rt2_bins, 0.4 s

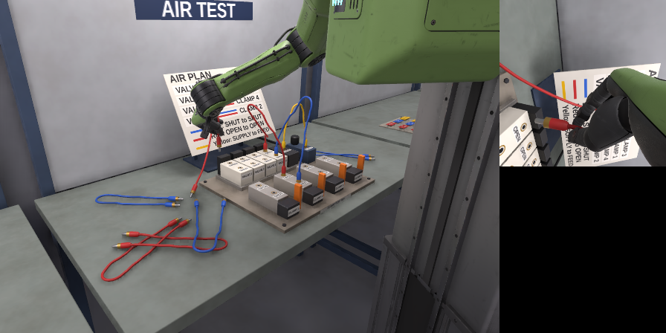R 238 -591 1058, -58 -54 -61, 71 -71 -4, 0, tips 20 38 125, 21 56 126, 6 33 91, -12 45 113. Base. Camera 303 397 1361, -15 -91 -39, -99 16 0

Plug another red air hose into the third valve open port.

0 117 115 119 126 127 122 255 128 128 128 128 128 128 128 128 128 128 128 128 128 128 128
